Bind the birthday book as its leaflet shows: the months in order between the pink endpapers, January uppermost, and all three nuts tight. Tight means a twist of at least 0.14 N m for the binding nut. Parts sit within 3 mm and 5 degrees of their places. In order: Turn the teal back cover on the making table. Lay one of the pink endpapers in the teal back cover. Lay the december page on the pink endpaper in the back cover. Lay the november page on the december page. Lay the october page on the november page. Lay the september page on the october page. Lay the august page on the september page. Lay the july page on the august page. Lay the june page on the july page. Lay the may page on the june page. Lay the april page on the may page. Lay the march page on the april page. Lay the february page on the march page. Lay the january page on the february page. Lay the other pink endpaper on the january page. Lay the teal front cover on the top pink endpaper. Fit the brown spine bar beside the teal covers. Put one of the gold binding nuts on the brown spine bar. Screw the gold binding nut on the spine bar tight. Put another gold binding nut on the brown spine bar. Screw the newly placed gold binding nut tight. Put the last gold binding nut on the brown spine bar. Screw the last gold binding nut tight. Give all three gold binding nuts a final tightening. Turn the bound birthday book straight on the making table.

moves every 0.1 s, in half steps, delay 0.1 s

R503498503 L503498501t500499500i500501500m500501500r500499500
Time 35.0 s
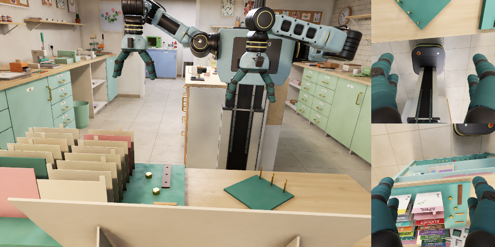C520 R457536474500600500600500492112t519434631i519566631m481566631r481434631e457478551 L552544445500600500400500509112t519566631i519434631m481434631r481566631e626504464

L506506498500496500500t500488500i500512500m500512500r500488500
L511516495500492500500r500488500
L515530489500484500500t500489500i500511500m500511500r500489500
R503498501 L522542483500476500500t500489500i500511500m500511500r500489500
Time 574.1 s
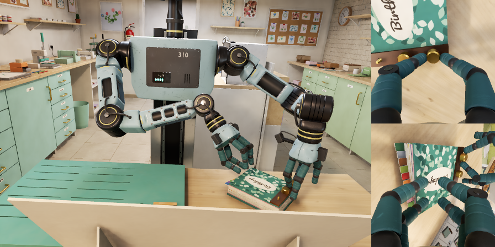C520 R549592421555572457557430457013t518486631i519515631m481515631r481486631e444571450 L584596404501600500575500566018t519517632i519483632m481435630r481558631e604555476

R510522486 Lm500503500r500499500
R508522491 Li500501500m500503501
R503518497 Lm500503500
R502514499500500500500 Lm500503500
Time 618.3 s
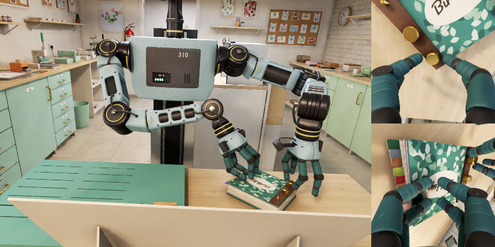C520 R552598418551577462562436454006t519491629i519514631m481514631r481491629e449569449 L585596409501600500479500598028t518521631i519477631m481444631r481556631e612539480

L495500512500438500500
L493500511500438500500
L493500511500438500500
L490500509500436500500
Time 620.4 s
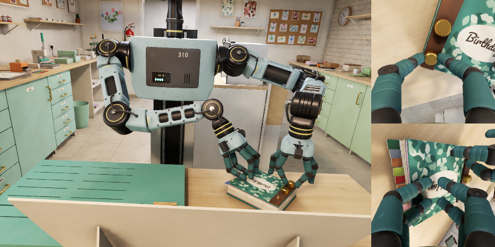C520 R552598418551577462562436454006t519491629i519514631m481514631r481491629e449569449 L581596412500600501407500538015t519512632i519481633m481444631r481556631e612539482

Lt500485494
Lt499484492
Lt499485491
hold
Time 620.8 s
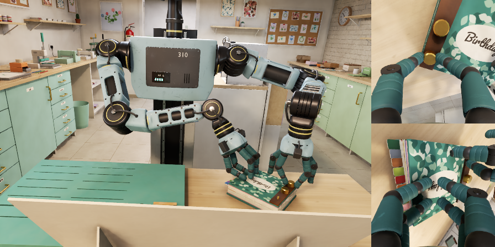C520 R552598418551577462562436454006t519491629i519514631m481514631r481491629e449569449 L581596412500600501408500538014t519510632i519480635m481444631r481556631e612539482

hold
hold
L506500500500516500500
L510500499500534500500
L512498498500546500500
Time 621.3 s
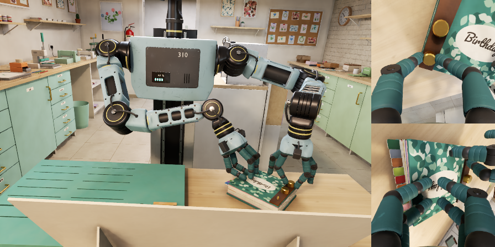C520 R552598418551577462562436454006t519491629i519514631m481514631r481491629e449569449 L581597412500600501408500539014t518509631i519479635m481444631r481556631e612539482

L511498496500548500500
L510498497500536500500
hold
hold
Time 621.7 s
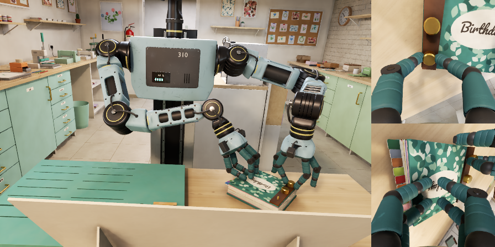C520 R552598418551577462562436454006t519491629i519514631m481514631r481491629e449569449 L582597412500600501422499562013t518509631i519479635m481444631r481556631e613539482

hold
hold
L506498498500516500500
L507500496500534500500
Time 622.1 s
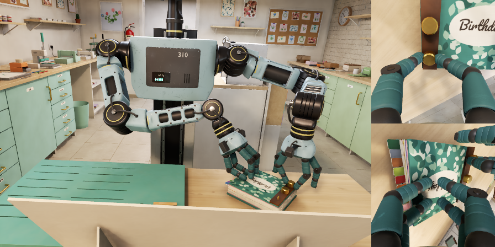C520 R553598418551577462562436454006t519491629i519514631m481514631r481491629e449569449 L582597412500600501424499565013t518509630i519479635m481444631r481556631e613539482

L509500495500548500500
L511498495500550500500
L509498495500536500500
L505498496
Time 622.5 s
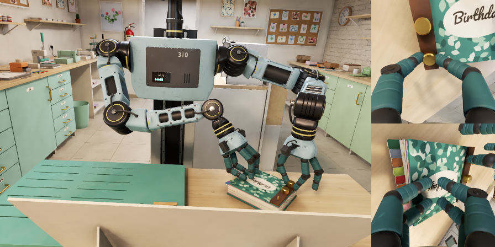C520 R553598418551577462562436454006t519492629i519514631m481514631r481491629e449569449 L583597412500600501440499580013t518509630i519479635m481444631r481556631e612538481

hold
hold
hold
Lt500510500i500498500
Lt500510498i500496500
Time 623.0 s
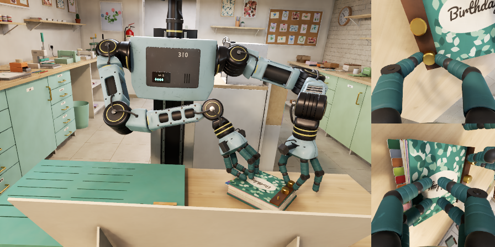C520 R553598418551577462562436454006t519492629i519514631m481514631r481491629e449569449 L584597411500600501447499585013t518509630i519479635m481444631r481556631e612538481

Lt500508497i500495500
Lt500509499i500497499
Lt500504501
Lt500501502i500498498
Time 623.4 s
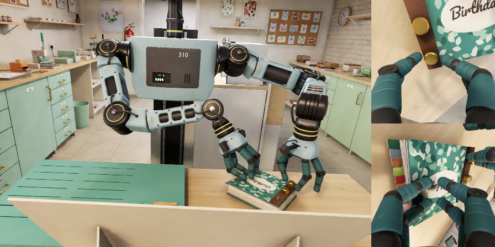C520 R553598418551577462562436454006t519492629i519514631m481514631r481491629e449569449 L584597411500600501447499585026t518518628i519476635m481444631r481556631e612538481

Lt500498502
Li500499498
Li500501498
Li500502498
hold
